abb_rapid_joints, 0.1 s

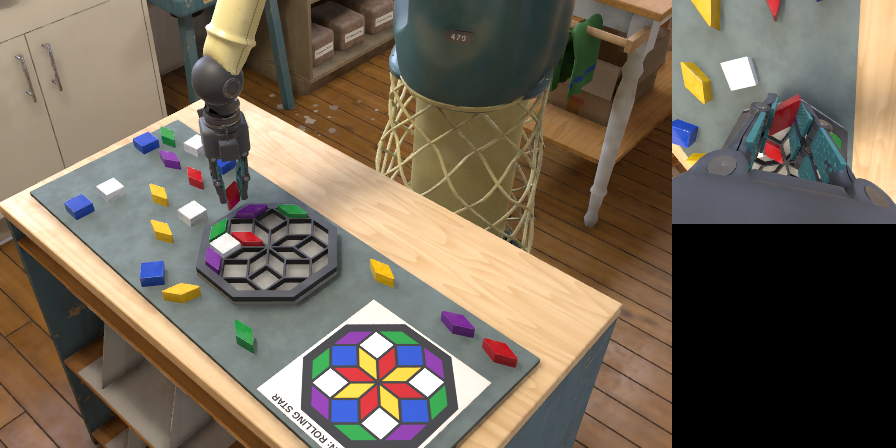R joints 142 -2 -14 117 21 -28 -64, 648 -325 91, -1 0 -100, -58 82 0, 26. Torso joints 655. Base. Camera 1649 229 987, -71 -25 -66, -32 95 -1
MoveAbsJ [141.9,-2.2,-13.9,116.6,21.2,-28.4,-63.9], vmax, fine, tool0;
g_MoveTo 26.4;
Set_torso [654.8];
Set_base [0.0,0.0,0.0];

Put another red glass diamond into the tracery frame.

MoveAbsJ [141.1,-7.0,-11.7,115.4,26.9,-30.0,-56.7], vmax, fine, tool0;
g_MoveTo 20.5;
Set_base [0.2,0.0,0.0];
